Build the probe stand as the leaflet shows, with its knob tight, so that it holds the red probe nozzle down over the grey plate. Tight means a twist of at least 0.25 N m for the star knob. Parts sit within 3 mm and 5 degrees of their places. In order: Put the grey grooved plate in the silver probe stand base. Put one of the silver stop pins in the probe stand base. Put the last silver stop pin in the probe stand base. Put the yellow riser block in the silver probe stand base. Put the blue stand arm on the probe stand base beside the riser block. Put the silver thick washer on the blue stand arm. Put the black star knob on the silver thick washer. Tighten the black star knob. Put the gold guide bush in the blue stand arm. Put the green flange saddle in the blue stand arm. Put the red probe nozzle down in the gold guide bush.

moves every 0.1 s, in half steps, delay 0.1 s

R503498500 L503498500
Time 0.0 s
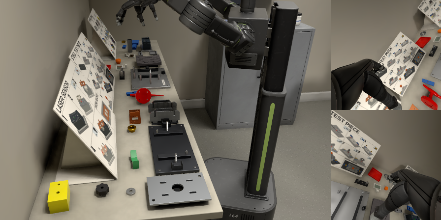C528 R475580662500600500403500523080t513490603i518589604m503589605r489590602l476588586e553550709 L464567569500600500597500477081t513510603i518411604m503410605r489410602l476412586e525547502

B500497501
B500490505
B500480511
B500470516
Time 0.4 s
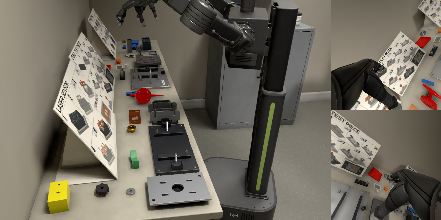C528 R475580662500600501403500523080t513490603i518589604m503589605r489590602l476588586e553550710 L464567569500600500597500478081t513510603i518411604m503410605r489410602l476412586e526547503

B500461520
B500452524
B500445529
B500439532
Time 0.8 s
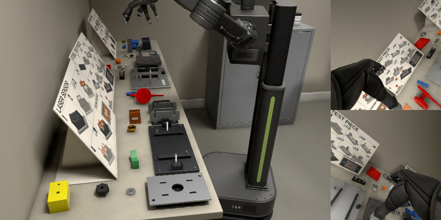C528 R476580672500600501401500516080t513490603i518589604m503589605r489590602l476588586e550550722 L471567579500600500599500484081t513510603i518411604m503410605r489410602l476412586e535546515

B500434534
B501431536
B501429537
B501429536
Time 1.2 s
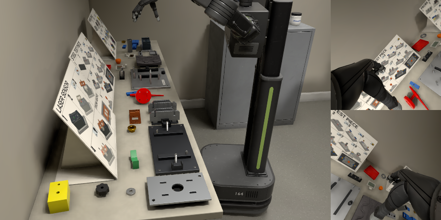C528 R475580686500600501400500506080t513490603i518589604m503589605r489590602l476588586e544550742 L479567592500600500600500494081t513510603i518411604m503410605r489410602l476412586e549547534

B501431535
B501434534
B500438532
B500444529
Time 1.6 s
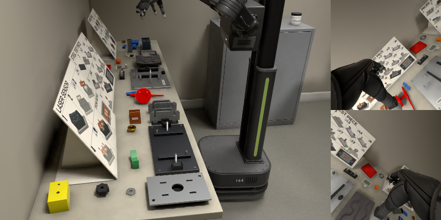C528 R472580700500600500400500496080t513490603i518589604m503589605r489590602l476588586e535550764 L486567608500600500600500504081t513510603i518411604m503410605r489410602l476412586e562547557

B500451526
L503500497 B500460522
B500469516
B500479511
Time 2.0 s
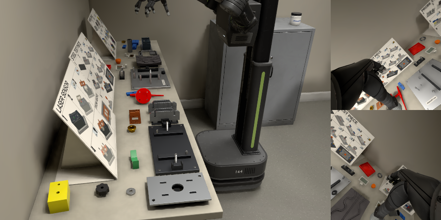C528 R469580710500600500401500489080t513490603i518589604m503589605r489590602l476588586e527550778 L490567619500600500599500511081t513510603i518411604m503410605r489410602l476412586e570547575

B500488506
hold
hold
hold
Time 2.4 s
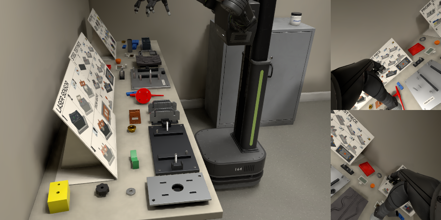C528 R469580712500600500401500488080t513490603i518589604m503589605r489590602l476588586e525550783 L491567621500600500599500513081t513510603i518411604m503410605r489410602l476412586e572547580

hold
R502500504
hold
hold
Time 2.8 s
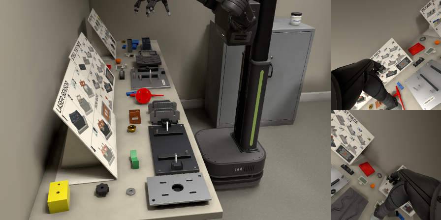C528 R469580712500600501401500488080t513490603i518589604m503589605r489590602l476588586e525550783 L491567621500600500599500513081t513510603i518411604m503410605r489410602l476412586e572547580

hold
R501500501 L503500503r500501500
R503508506t500501500i500499500m500499500r500499500 L499510513e497494506
R502518513497500500500t500502501i500498501m500497500r500497500l500498501e506502511 L496524529r500502500l500501501e496486510
R502534521t500507502i500497501m500498500e512500522 L490542547503500500500t500494502i500503501m500502500e491476519
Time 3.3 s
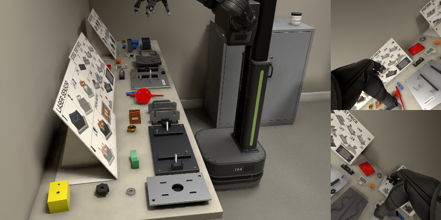C528 R469580712500600501401500488080t513490603i518589604m503589605r489590602l476588586e525550783 L491567621500600500599500513081t513510603i518411604m503410605r489411602l476412586e572546580

R501544528494500500500t500503501i500497501m500498500e515498528 L487554561504500501500t500498501i500502501r500502500
R501552531494500500500m500498500r500498500l500499501e518502530 L485564570504500501500t500494501i500503501l500501501
R500554533493500499500t500501500i500498500m500497500r500498500l500501500e517504529 L485568573504500501500t500488503i500507502m500505501r500502500l500502501e460492526
R501556531t500503501i500499500m500499500r500497500l500498501 L484570574504500501500t500499500i500501500m500501500
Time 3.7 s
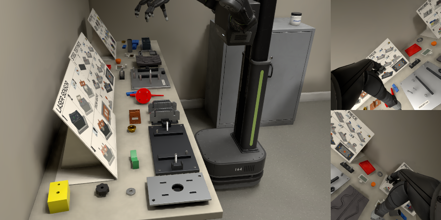C528 R469587715500600498401500488079t513494605i518585605m503587605r490587602l476586587e527550787 L488576630500600502599500513081t513507604i518413605m503412605r490413602l476413586e569543583

R501554531494498497500t500513502i500494501m500497500r500496500l500496502 L482568576504500501500t500495501i500502500m500502500r500502500l500502501
R501556531496498499500t500502500i500498500m500499500l500497501 L482568576504500501500t500505499i500497499
R500554533494500500500t500510501i500494501m500496500r500496500l500498501 L482568576504500501500t500498501i500498500m500501500r500502500
R500556533494500500500t500494498i500501499m500498500r500498500 L484570574504500501500t500487502i500503501m500504501r500502500e444504541
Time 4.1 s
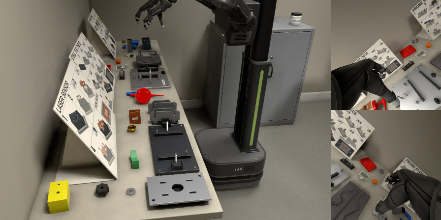C528 R468596720501600495401500487067t513502606i518581606m503584605r490582602l477581589e530553792 L485587643500600503599500513072t513502605i518419607m503415605r490415602l477417589e561543588

R499554531493500499500t500499499i500498499m500495500r500497500l500499500 L484570574507500501500t500500499i500499499m500504500r500503500l499500500
R500554530i500500499m500499500 L485570573r500502500l499500500
R500556530493500499500t500509501i500496501m500496500r500496500l500498501e511526524 L484570572t500506497i500498498m500502499r500503500l500501501
R501554528t500500499i500498500m500498500r500498500 L484570572504500501500t500502500i500498500
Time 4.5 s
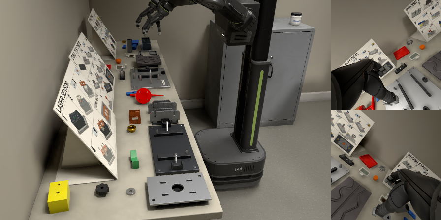C528 R468606725501600491401500487067t513500605i518579605m503580605r490579602l477578591e531559797 L482599655500600506599499513067t513499606i518419606m503419606r490418602l476419589e552544595

R503556527494500500500t500503500i500497500r500497500l499500500 L484570572506500503500t500488501i500506501m500504500r500504500l501502501
R502558518496500499500t501514499i500491500m500496500 L482572570506500503500t500498500i500504500e445528555
R502560513496500499500t500501500i500498500r500498500l500499500 L483572569507500501500i500505499m500505500r500505500l500503501
R502562507496500499500t500506500i500497500 L483574569507500501500t500502499i500499499m500504500l500503501
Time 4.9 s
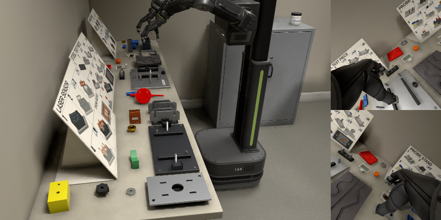C528 R468615730501599488401500487058t513505605i518575606m503578605r490576602l477577591e533563801 L479611667499600509599500513060t513495606i518422607m503422605r490421602l477420590e542547604

R502562504t500506499i500496500m500496500 L485574567t500499499i500502499m500505500r500505500l500504501
R502562504497500500500t500505500i500497500r500499500 L486574566506500503500t500497500i500504500l500503501
R503562506497500500500t500495500i500501500m500498500r500498500l500498501 L487574561506500503500t500496500e457546556
R503562506494500500500 L491574546t500496500
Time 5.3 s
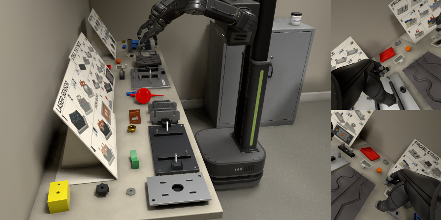C528 R468626731502599486401500487044t513514605i518569606m504573605r490575602l477576591e533568802 L476624679499599512599499513058t513496604i518425605m504427605r490426602l477425591e534554613

R504560504t500494500i500502500r500498500 L496572529t500488499i500505500m500503499
R504552501 L499562513t500498500i500501500m500501500
R503540500497500500500e494512495 L502546504t500502500i500501500
L501526501m500499500e493516507
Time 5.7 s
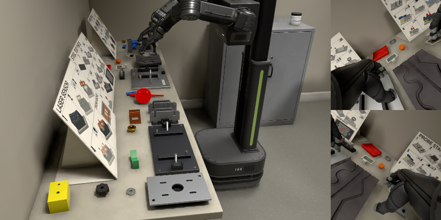C528 R468636732502599484401500487052t513507605i518572606m504572605r490573602l477574592e533573803 L474636686499599513599499513046t513488604i517429605m504429605r490427602l477425592e529561620

R503510500 L503512500m500499500
hold
hold
hold
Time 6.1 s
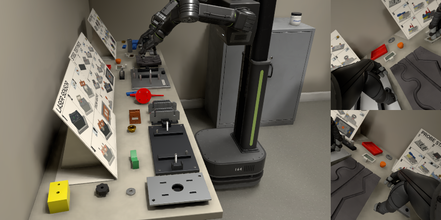C528 R468640732502599483401500487052t513507605i518572606m504572605r490573602l477574592e532573802 L474640686499599514599500513052t513493605i517428605m504428605r490427602l477426592e528563621

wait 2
R503496497 L503498497
L504496496
R504496496
hold
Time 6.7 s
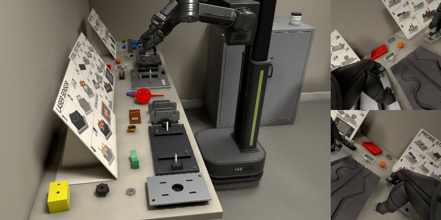C528 R468639732502599483401500487052t513507605i518572606m504572605r490573602l477574592e532573802 L474639686499599513599500513052t513493604i517428605m504428605r490427602l477426592e528563620

hold
hold
R503504497 L503504500
R504512496501502501500 L503512500500498500500
R504522493501504501500 L504522501500496500500
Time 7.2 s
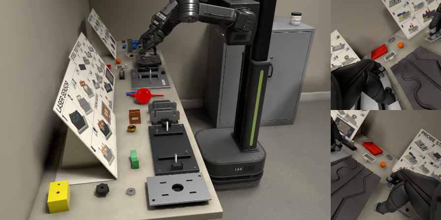C528 R468640732502599483401500487052t513507605i518572606m504572605r490573602l477574592e532573802 L474640686499599514599500513052t513493604i517428605m504428605r490427602l477426592e528563620

R505528491503506500500 L504530501500494500500
R505534491503506500500 L506536503501494501500
R508534491503506500500 L506536503501494501500
R507532493501506501500 L506534503
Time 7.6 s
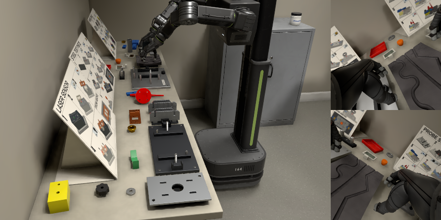C528 R469645731502599484401500490052t513507605i518572606m504572605r490573602l477574592e530575801 L475645686498599514599500516052t513493604i517428605m504428605r490427602l477426592e527566621

R505528494 L503528503500496500500
R504526496 L503524503
R504522496 L501520501
R503518497 L503516500e499526499
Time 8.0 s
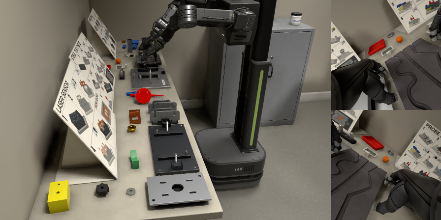C528 R469650730501599485400500492052t513507605i518572606m504572605r490573602l477574592e529578799 L475650687498599514598500518052t513493604i517428605m504428605r490427602l477426592e526570623

R503512497 L503512500
hold
L501502499
hold
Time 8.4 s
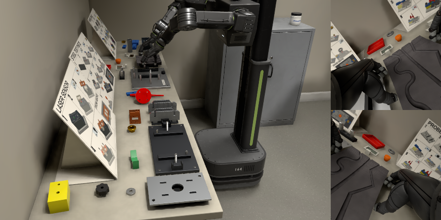C528 R469652730501599485400500492052t513507605i518572606m504572605r490573602l477574592e529580799 L475652687498599514598500518052t513493604i517428605m504428605r490427602l477426592e526573623

hold
R501502499 L501502499
R501504499 L501504499
hold
hold
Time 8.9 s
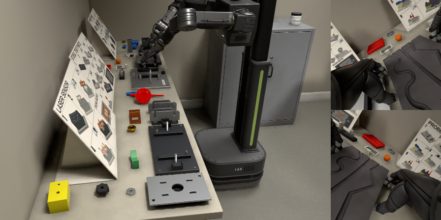C528 R469653730501599485400500492052t513507605i518572606m504572605r490573602l477574592e529581799 L475653687498599514598500518052t513493604i517428605m504428605r490427602l477426592e526574623

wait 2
R503500497
R503500494 L501500501
R504498493 L502500504
R502498491 L502498507
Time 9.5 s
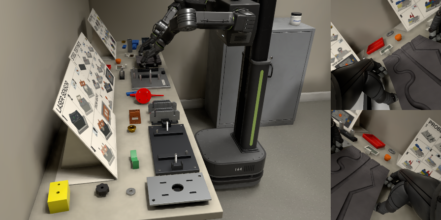C528 R469653729501599485400500492052t513507605i518572606m504572605r490573602l477574592e529581799 L475653687498599514598500518052t513493604i517428605m504428605r490427602l477426592e526574623

R502498491 L502498507
R504498490 L502498507
Ri501500499 L502498507
hold
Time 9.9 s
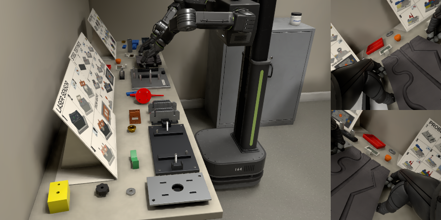C528 R469653728501599485400500492052t512507605i516572606m504572605r490573602l477574592e528581798 L475653688498599513598500519052t511493604i516428605m504428605r490427602l477426592e526574624

Rt502499499 Lt502501500i502500500
Ri502500500 Lt503501500
R504498493
Rt503499500i503500501 L502498504t504501500
Li503499500
hold
Rt504499501i504500500 Lt505501500i504499500
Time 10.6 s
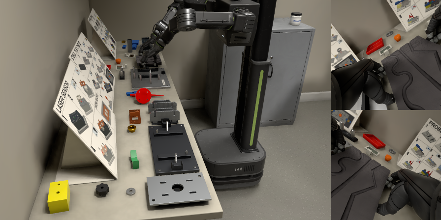C528 R469653728501599485400500493053t511507604i516572605m504572605r490573602l477574592e528581798 L475653688498599513598500519053t511493604i516428605m504428605r490427602l477426592e525575624

hold
Lt506501501
Rt505499500i504500500 Li505500500
R502498491500498500500i505499500
Lt506501500
hold
R505494491t505499500i505500501 L502496504t504501500i503500500
R505492491 L502494504t502495500i501503500m500502500
